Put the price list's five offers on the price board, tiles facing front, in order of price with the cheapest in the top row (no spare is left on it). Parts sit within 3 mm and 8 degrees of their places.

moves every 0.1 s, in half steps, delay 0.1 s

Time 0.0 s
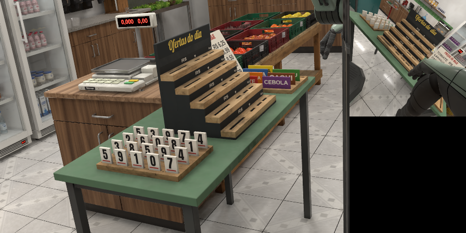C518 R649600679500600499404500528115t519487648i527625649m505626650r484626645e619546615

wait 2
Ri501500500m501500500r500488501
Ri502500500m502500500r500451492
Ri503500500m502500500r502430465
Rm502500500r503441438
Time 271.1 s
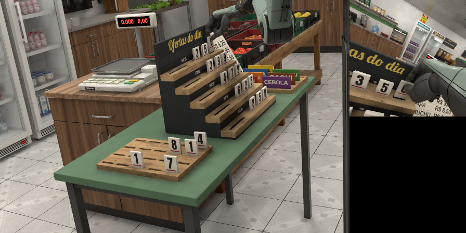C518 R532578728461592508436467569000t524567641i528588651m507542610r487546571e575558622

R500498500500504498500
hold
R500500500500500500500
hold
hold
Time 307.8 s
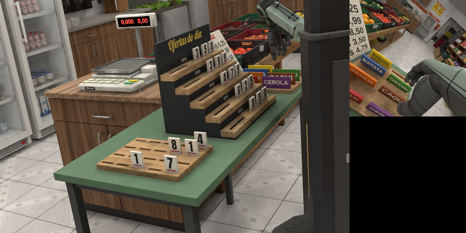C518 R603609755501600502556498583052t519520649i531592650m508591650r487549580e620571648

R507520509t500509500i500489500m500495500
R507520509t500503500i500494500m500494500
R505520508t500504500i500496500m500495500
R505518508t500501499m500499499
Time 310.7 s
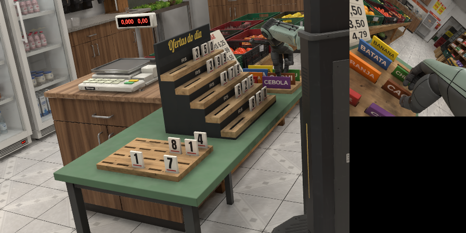C518 R606632759501600503556497583028t519533649i531580650m508579650r487548580e620571649

Rt500503500i500499500m500498500
Rt500506500i500496500m500495500
Rt500506500m500495500
Rt500505500i500496500m500495500
Rt500505500i500496500m500495500
Rt500505500i500496500m500495500
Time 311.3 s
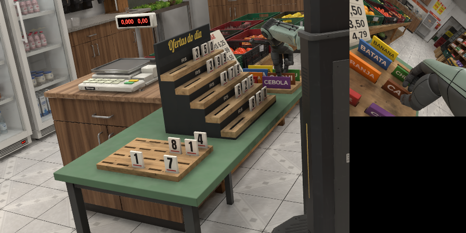C518 R606632759501600503556497583016t520539649i531575650m508573650r487548580e620571649

Rt500505500i500495500m500495500
Rt500505500i500495500m500495500
Rt500505500i500495500m500495500
Rt500500499i500495500m500500499
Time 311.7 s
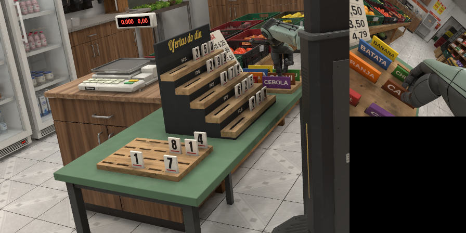C518 R606632759501600503556497583006t520544649i531569650m508568651r487548580e620571649

Ri500495500
Rt500509497i499498499m500495498r500500499
Rt501516496i499497498m499492498r500500496
Rt502520494i498495497m499491497
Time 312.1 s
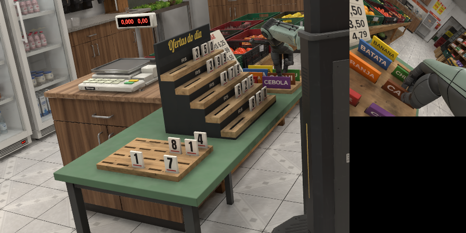C518 R606632759501600503556497583004t519544649i531567650m508567650r487548579e620571649

Ri498493497r500500496
Rr500500497
Rt502517495m500490496r500500497
Rr500500497
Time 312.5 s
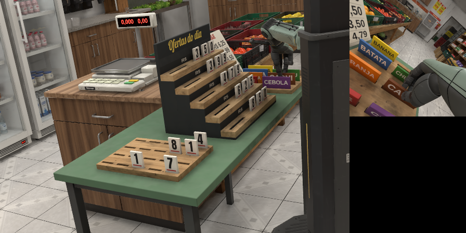C518 R606632759501600503556497583003t519546649i530568650m508567650r487548574e620571649

R502494500r500501497
R502490500
R500486500m498490495r500501497
R500484498
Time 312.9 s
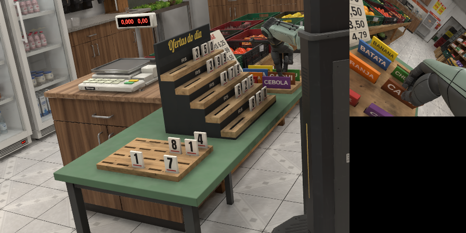C518 R606630759501600503556497583003t520546649i530568650m509567651r487549571e620571649

R498480498
R498476496500498500500r500501498
R495470494498496500500
R493462493498494500500
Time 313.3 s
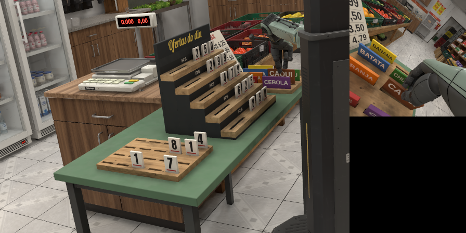C518 R606625758501600503555497584003t520546649i530568650m507567650r487550568e620571648

R487456487498494500500
R482452480498492498500
R475448472498490498500
R466446465498488498500t501516494r500501500
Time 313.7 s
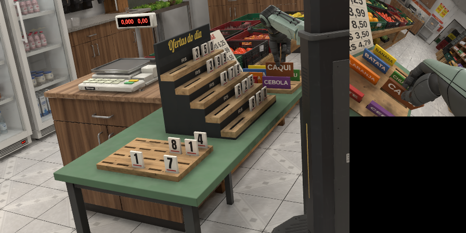C518 R603615755501600502550498586003t520546649i530568650m507567650r487551568e621571646

R461444456496486496500
R457444450494486497500
R452448447493486495500
R450454443493484493500
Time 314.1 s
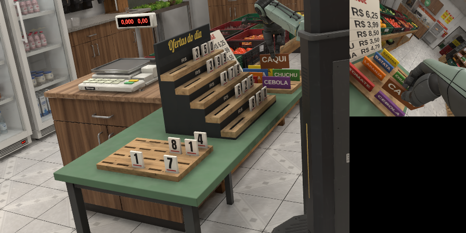C518 R594603745504600500541499591003t520545649i530568650m507567650r487551568e624570644

R450460441493484493500
R450464439493484493500
R447468437493484491500
R447472435493482491500
